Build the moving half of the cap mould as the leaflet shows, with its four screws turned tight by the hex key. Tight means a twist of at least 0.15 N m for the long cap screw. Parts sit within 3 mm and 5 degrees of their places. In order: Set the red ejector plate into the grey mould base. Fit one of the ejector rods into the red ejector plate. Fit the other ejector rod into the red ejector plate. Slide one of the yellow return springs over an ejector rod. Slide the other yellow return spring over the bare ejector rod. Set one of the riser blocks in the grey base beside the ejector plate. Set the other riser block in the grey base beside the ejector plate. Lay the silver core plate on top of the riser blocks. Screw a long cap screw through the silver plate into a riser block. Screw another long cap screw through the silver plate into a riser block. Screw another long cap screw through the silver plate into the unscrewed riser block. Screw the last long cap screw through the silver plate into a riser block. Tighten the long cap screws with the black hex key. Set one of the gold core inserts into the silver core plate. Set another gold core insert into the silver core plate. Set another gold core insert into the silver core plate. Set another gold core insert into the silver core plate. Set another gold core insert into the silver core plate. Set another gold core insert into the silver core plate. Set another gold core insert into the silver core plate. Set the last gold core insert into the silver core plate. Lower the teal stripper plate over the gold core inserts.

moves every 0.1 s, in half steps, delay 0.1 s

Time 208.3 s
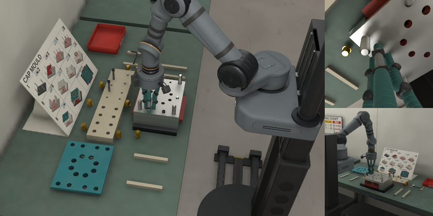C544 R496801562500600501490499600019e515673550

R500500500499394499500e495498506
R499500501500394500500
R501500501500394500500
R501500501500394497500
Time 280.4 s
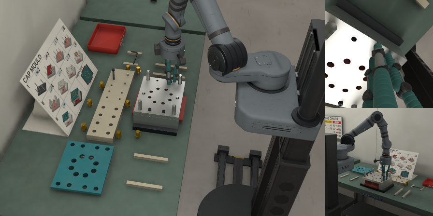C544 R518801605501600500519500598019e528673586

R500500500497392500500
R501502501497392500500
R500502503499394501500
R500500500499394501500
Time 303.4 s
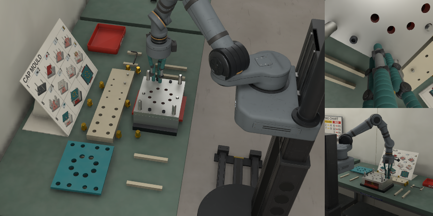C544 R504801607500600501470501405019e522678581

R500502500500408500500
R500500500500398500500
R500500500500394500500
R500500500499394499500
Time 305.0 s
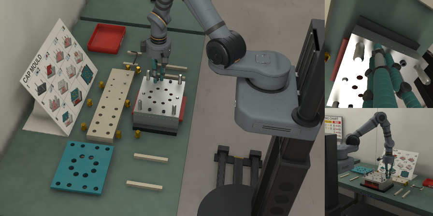C544 R504801607501600502534498594019e519673589

R500500500499396499500
R500500500499394499500
R500500500499394499500
R500500500497396500500
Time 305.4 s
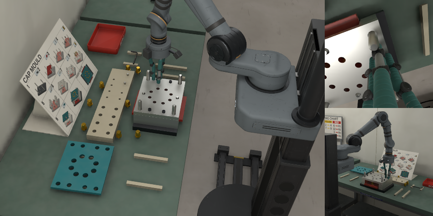C544 R504801607501600502457499590018e518673592

R501500501497396500500
R501500501500396500500
R500500500500398500500
R499500499499420499500
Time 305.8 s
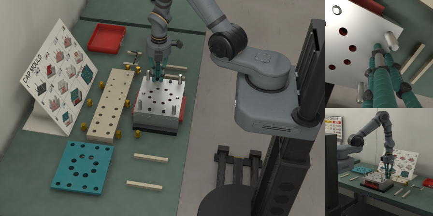C544 R504801607500600501406499535019e518672594

R500500500499448499500
R500500500500474500500
hold
hold
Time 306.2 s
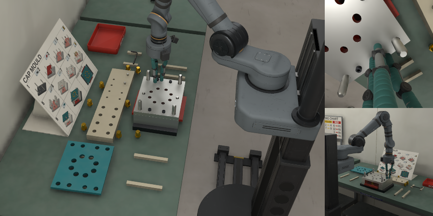C544 R504801607500600501401500510018e518672594

hold
R500500500500518500493
R500500500500540500500
R500500500500568500500
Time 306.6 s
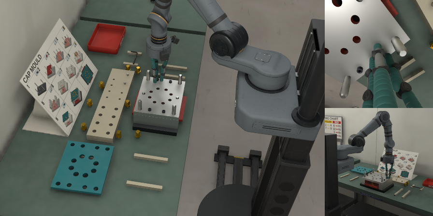C544 R504801607500600501403500525014e518672594

R500500500501592501500
R500500500501604501500
R500500500501606501500
R500500500499606501500
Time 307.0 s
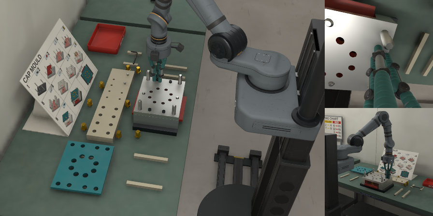C544 R504801607500600502444499583012e518672592

R500500500499606501500e505504489
R500500500501604501500
R500500500501604501500
R500500500501604501500
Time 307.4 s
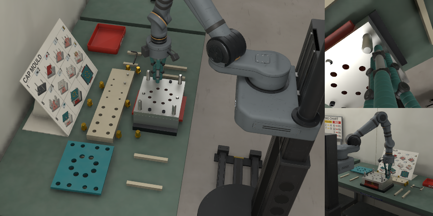C544 R504801607500600501519499598013e519673590

R500500500500606500500
R500500500501606501500
R500500500501606501500
R500500500500604503500
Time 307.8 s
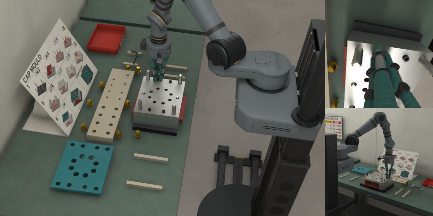C544 R504801607501600501583499555013e520674587

R500500500500604503500
R500500500501606501500
R500500500500604500500
R500500500500604500500
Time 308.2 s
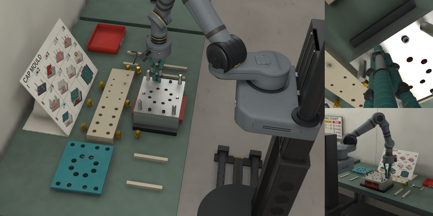C544 R504801607500600501598500480013e521676586

R500500500501606501500
R500500500501604501500
R500500500501606501500
R500500500500606500500
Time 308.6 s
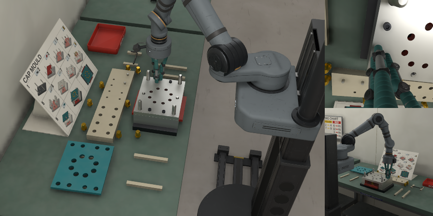C544 R504801607500600501555501417013e521677584

R500500500501606501500
R500500500501604501500
R500500500500600500500
R500500500500578500500
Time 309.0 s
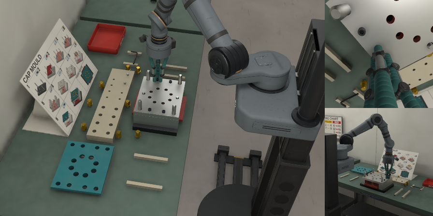C544 R504801607500600501481501402013e522678582

R500498500500550500506
R500498500500510500500
R500500500500470500500
R500502500501432499500
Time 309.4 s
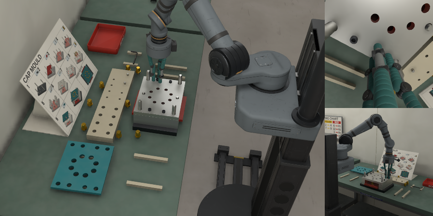C544 R504801607500600501470501405019e522678581

R499500501500408500500
R500500500499396499500
R500500500499394499500
R500500500500396500500
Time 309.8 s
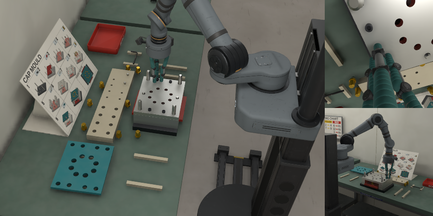C544 R504801607501600501542501409019e521677583

R500500500500394500500
R500500500499396499500
R500500500499396499500
R500500500499394499500
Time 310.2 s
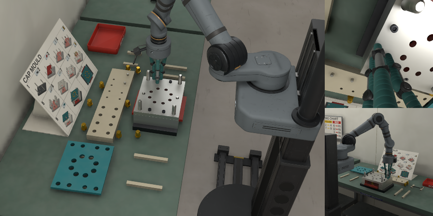C544 R504801607501600501594500465019e520676585

R500500500499394499500
R500500500499396499500
R500500500497396500500
R500500500497394500500
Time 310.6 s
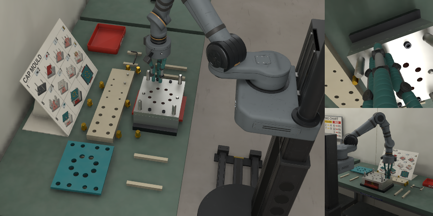C544 R504801607501600501591499542019e520674587

R500500500500396500500
R500500500500396500500
R500500500499394499500
R500500500499394499500
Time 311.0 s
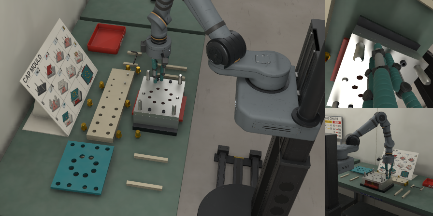C544 R504801607500600502544498590019e519674589

R500500500499396499500
R500500500499396499500
R500500500499394499500
R500500500499394499500
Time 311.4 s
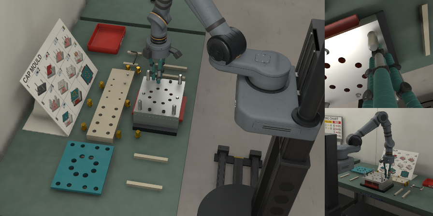C544 R504801607500600501457499590019e518673592

R500500500499396499500
R500500500500396500500
R500500500500400500500
R500500500499420499500
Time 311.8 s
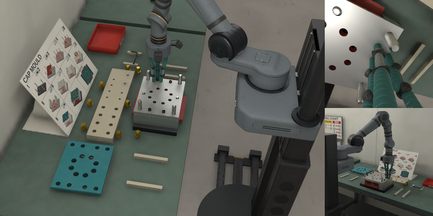C544 R504801607500600502406499535019e518672594

R500500500499448499500
R500500500500474500500
hold
hold
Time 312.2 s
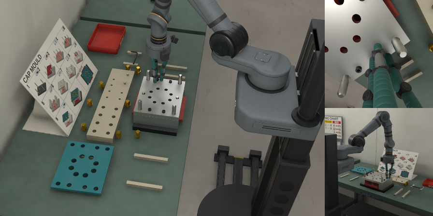C544 R504801607500600502401500511019e518672594

hold
R500500500500518500493
R500500500500540500500
R500500500500568500500
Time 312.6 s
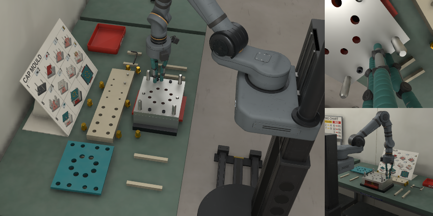C544 R504801607500600501403500525014e518672594

R500500500500592503500
R500500500501604501500
R500500500500604500500
R500500500500604500500e502506486
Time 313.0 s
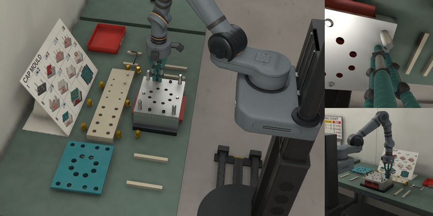C544 R504801607501600501444499583013e518672593

R500500500501604501500
R500500500501606501500
R500500500500606503500
R500500500500606503500
